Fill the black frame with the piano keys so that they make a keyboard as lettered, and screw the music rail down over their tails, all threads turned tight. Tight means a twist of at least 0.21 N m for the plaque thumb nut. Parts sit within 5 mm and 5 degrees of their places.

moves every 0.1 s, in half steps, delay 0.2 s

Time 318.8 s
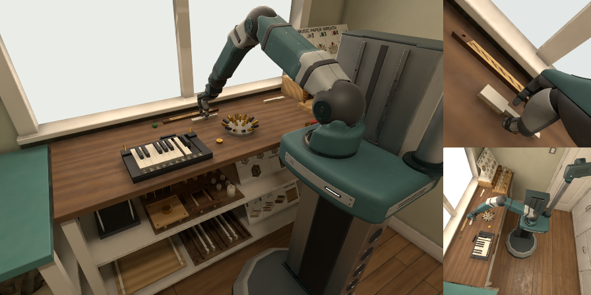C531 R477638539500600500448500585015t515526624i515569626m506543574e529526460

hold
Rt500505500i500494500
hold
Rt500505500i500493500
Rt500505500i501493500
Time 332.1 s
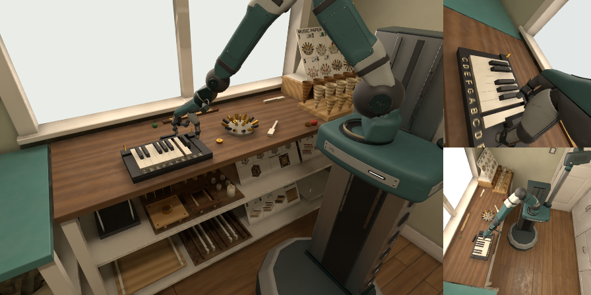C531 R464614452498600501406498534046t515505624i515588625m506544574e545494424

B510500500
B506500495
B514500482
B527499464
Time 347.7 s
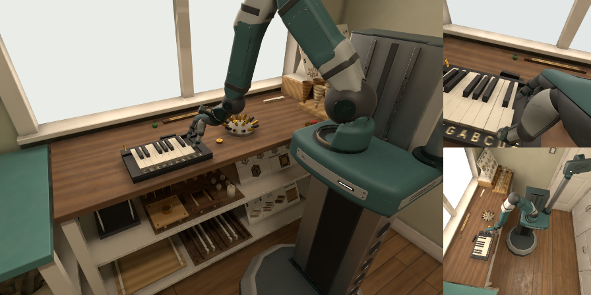C531 R472623458453586479463503593040t515509625i515584626m506544574e532495429

B480500500
B466500499
B454500497
B445500497
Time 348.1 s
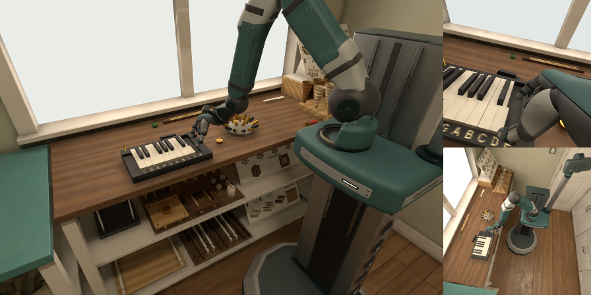C531 R479624462453586479463503593040t515509625i515584626m506544574e539495433

B441500497
B442500498
B446500499
B454500499
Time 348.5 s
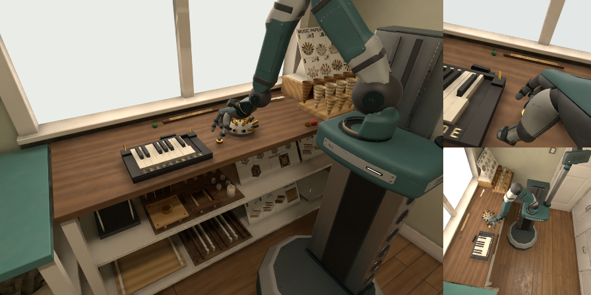C531 R500623476453586479464503593040t515509625i515584626m506544574e561495446

B465500499
B479500500
hold
hold
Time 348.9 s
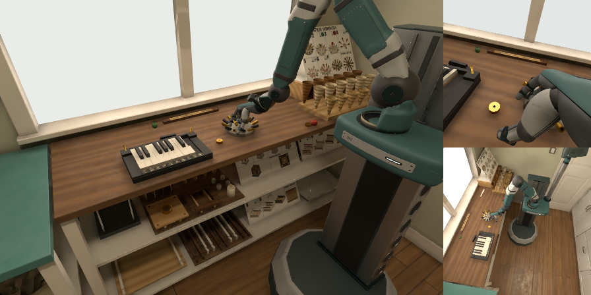C531 R514623484453586479464503593040t515509625i515584626m506544574e574495454

hold
hold
hold
hold
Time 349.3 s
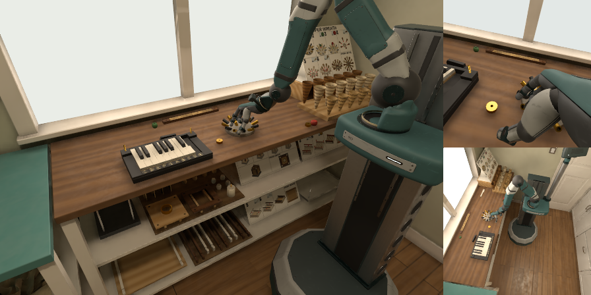C531 R514623484453586479464503593040t515509625i515584626m506544574e574495454

hold
hold
R508472514501500498500t500501500i500498500
R516446534505502496500t500511500i500488500
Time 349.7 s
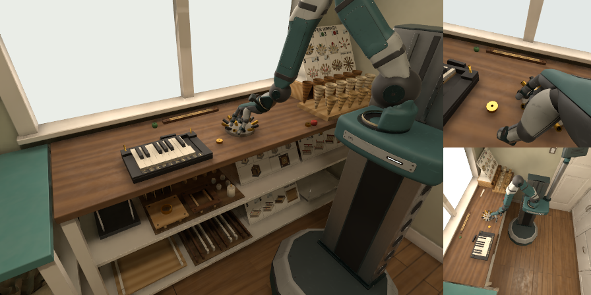C531 R514623484453586479464503593040t515509625i515584626m506544574e574495454

R531450560508504491500
R543468582510504488500t500510500i500493500
R547486594514504485500t500503500i500496500
R550496597514502485500t500502500
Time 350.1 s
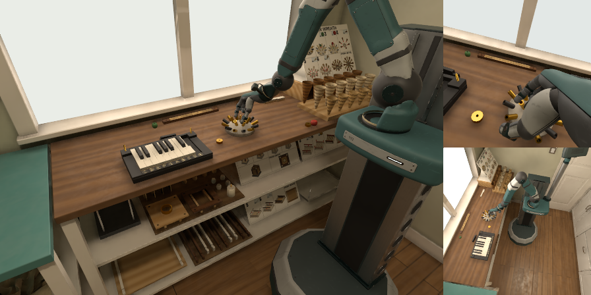C531 R520614496458589485466500594025t515519625i515574626m506544574e584489454

R550498597512504484500t500500499
R550498600511502483500t501505499i501493499m500500499
R550500600511502483500t500502500i500499500m500500501
R551500599510502485500
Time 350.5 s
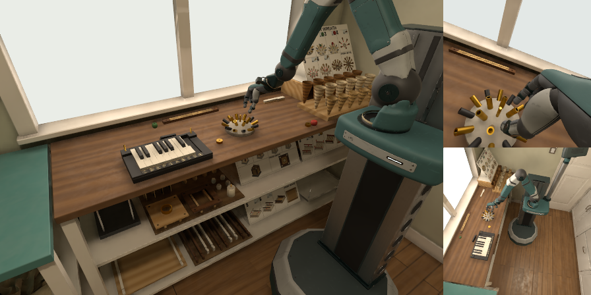C531 R530613517469595494467495594021t515521624i515571626m506544574e588490460

R551500599511500483500m500500501
R553500600509498482500
R553498600508498484500
R553500597506498483500
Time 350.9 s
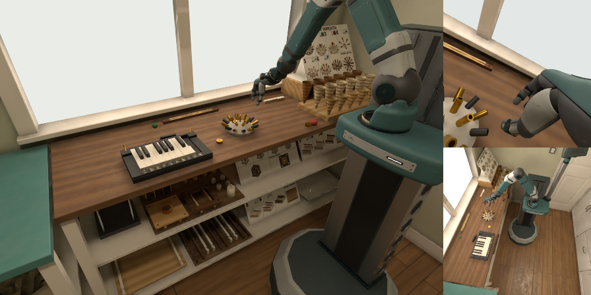C531 R541614538481598500466493594020t515522624i515571626m507544575e592493469

R550500597506496483500
R551498599506494483500
R553498597506494483500
R551500596506494483500
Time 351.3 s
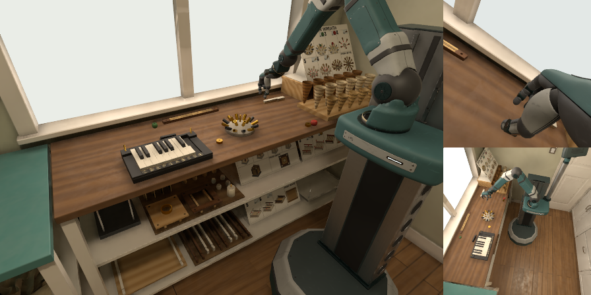C531 R552614560494600504463494593020t515522625i515571626m507544575e595499477

R550500597506492483500
R550500597506492483500
R551504596503492483500
R549512595503492483500
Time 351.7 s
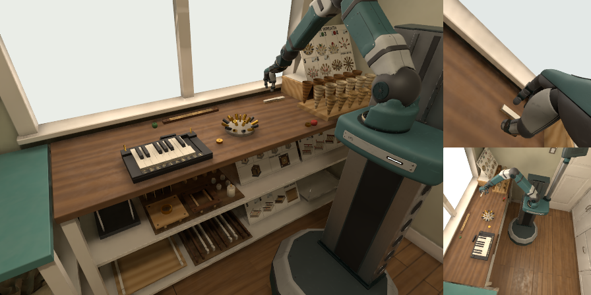C531 R563614581507600507457496590020t515522625i515571626m507544575e598508487

R540536582504492486500
R534560566503492488500
R522570540
R511566516502498497500
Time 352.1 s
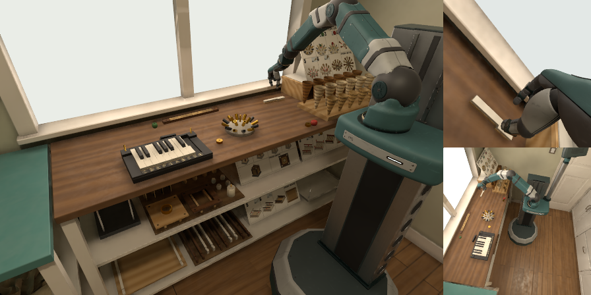C531 R572621599517598509451500587020t515522625i515571626m507544575e600523498

R502540504
hold
hold
hold
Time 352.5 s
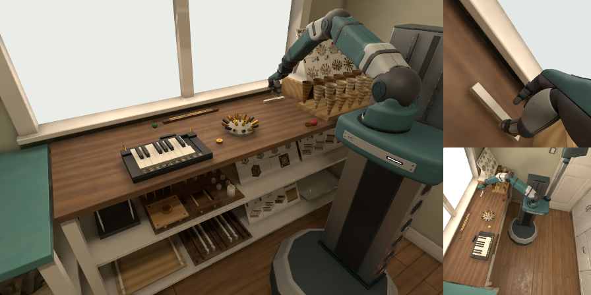C531 R573630601518598510450501587020t515522625i515571626m507544575e600530501

R501520498502502501500
R501538498
R500540500
R498530499
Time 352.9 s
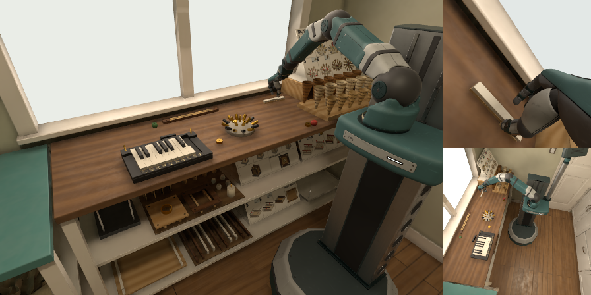C531 R574634601518598511451500587020t515522625i515571626m507544575e600532502

R498516499
hold
R500500500
Rt500507500i500493500
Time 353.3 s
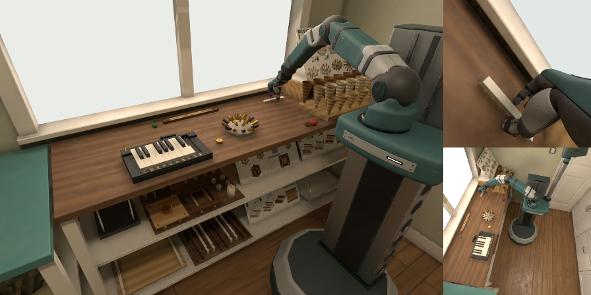C531 R573638601518598511451500587020t515522625i515571626m507544575e600535503

Rt500513500i501487500
hold
Rt500505499i500495499m500500499
Rt501508497i501492497m500500497
Rt501511496i501489496
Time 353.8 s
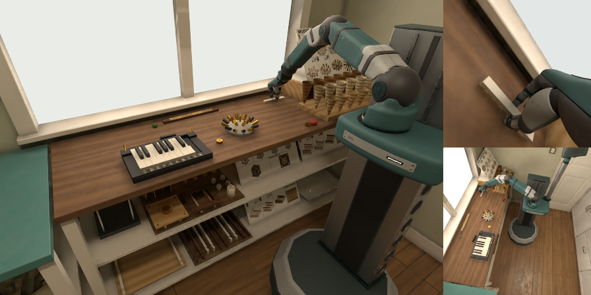C531 R573638601518598511451500587005t515532625i516561626m507544575e600535503

Rm500500497
R500498500m500500497
R500494500m500500497
R500484500m500500497
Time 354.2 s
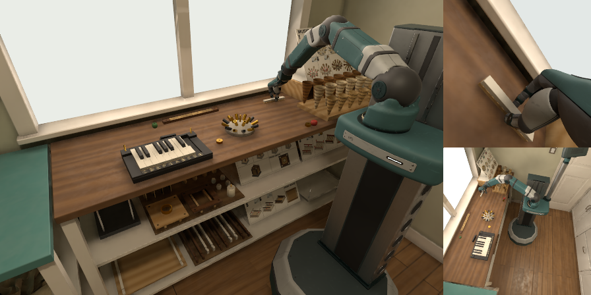C531 R573638601518598511451500587004t515533624i516560625m507544571e600535503

R501472498m500500497
R501456498
R500446500m500500497
R500450500
